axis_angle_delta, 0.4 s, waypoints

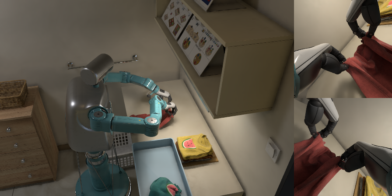R 582 -3 116, 16 5 -99, 95 26 17, 0, tips 16 42 122, 21 57 124, 4 56 124. L 580 123 114, 16 -4 -99, -96 23 -17, 2, tips 16 -40 123, 21 -58 125, 4 -57 124. Base. Camera 150 -1434 1378, 14 79 -60, 98 -20 -3

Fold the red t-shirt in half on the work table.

right position: -2.7 0.0 2.3; rotation: 0.22 -0.98 0.00 3.5; thumb: 0.1 1.0 -0.4; index: -0.1 -0.9 -0.3; middle: 0.0 -0.1 0.0
left position: -2.6 -0.1 2.4; rotation: -0.27 -0.95 -0.14 3.6; gripper: 0.0; thumb: 0.0 -1.3 -0.5; index: -0.1 1.1 -0.4; middle: -0.1 0.3 -0.1
base: 0.0 0.0 0.0
